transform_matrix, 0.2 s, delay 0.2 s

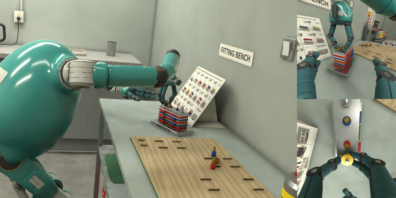R 630 -83 127, 0 0 -100, -99 -11 0, 23, tips 0 -20 145, 12 19 146, -12 20 146. L 556 10 128, 42 -90 -9, -91 -42 0, 126, tips 0 75 145, 12 -74 147, -12 -74 147. Base. Camera -486 -1551 583, 55 80 -24, 84 -54 11
right matrix: 0.111 -0.994 0.002 0.630 -0.994 -0.111 0.003 -0.083 -0.003 -0.002 -1.000 0.127; gripper: 0.023; thumb: 0.000 -0.020 0.145; index: 0.012 0.019 0.146; middle: -0.012 0.020 0.146
left matrix: 0.036 -0.907 0.420 0.556 -0.083 -0.421 -0.903 0.010 0.996 -0.002 -0.090 0.128; gripper: 0.126; thumb: 0.000 0.075 0.145; index: 0.012 -0.074 0.147; middle: -0.012 -0.074 0.147
base: 0.000 0.000 0.000

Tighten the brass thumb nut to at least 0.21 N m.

right matrix: -0.675 -0.738 0.004 0.630 -0.738 0.675 0.002 -0.084 -0.004 -0.002 -1.000 0.128; gripper: 0.008; thumb: 0.000 -0.016 0.144; index: 0.012 0.017 0.146; middle: -0.012 0.015 0.145
left matrix: 0.036 -0.907 0.420 0.556 -0.082 -0.421 -0.903 0.010 0.996 -0.002 -0.090 0.129
